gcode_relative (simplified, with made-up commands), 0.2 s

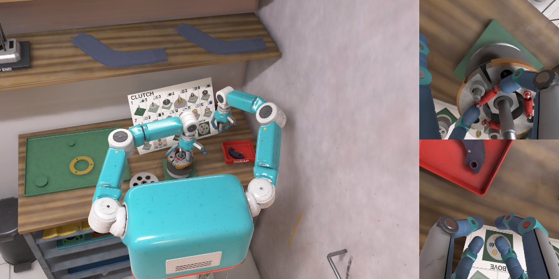R 576 -269 128, 0 1 -100, 34 94 1, 24, tips 0 -19 123, 19 0 123, 0 19 123, -19 0 123. L 431 -77 134, 0 0 -100, -99 12 0, 36, tips 0 25 111, 87 0 116, 0 -25 111, -87 0 116. Base. Camera -672 176 1555, 63 -20 -75, -21 -97 9

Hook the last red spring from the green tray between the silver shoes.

T1 G91 G1 X0.0 Y0.0 Z0.0 A0.0 B0.0 C0.0 S24.6
T2 G91 G1 X-0.1 Y0.3 Z-0.2 A0.0 B0.0 C0.0 S34.6
T2 M100 (thumb) 0.0 2.9 0.7
T2 M100 (middle) 0.0 -3.5 1.3
